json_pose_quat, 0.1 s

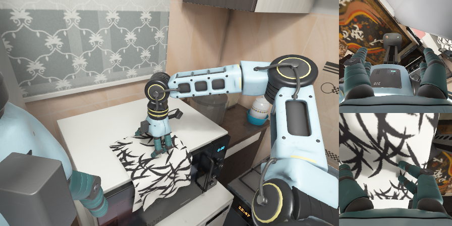R 342 -503 16, 0 0 -100, -70 71 0, 89, tips 19 -92 115, 19 13 130, -19 13 130, -19 -92 115. L 343 -64 282, 0 0 -100, 0 -100 0, 112, tips 19 66 131, 19 -66 131, -19 -66 131, -19 66 131. Camera 254 -27 458, 10 -85 -53, -98 -16 7
{"right": {"position": [0.342, -0.503, 0.016], "rotation": [0.001, -0.381, 0.925, 0.002], "gripper": 0.089, "thumb": [0.019, -0.092, 0.115], "index": [0.019, 0.013, 0.130], "middle": [-0.019, 0.013, 0.130], "ring": [-0.019, -0.092, 0.115]}, "left": {"position": [0.343, -0.064, 0.282], "rotation": [0.000, -1.000, -0.001, 0.001], "gripper": 0.112, "thumb": [0.019, 0.066, 0.131], "index": [0.019, -0.066, 0.131], "middle": [-0.019, -0.066, 0.131], "ring": [-0.019, 0.066, 0.131]}}

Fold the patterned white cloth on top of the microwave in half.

{"right": {"position": [0.355, -0.505, 0.013], "rotation": [0.000, -0.383, 0.924, 0.001], "gripper": 0.093, "index": [0.019, 0.017, 0.131], "middle": [-0.019, 0.016, 0.132]}}
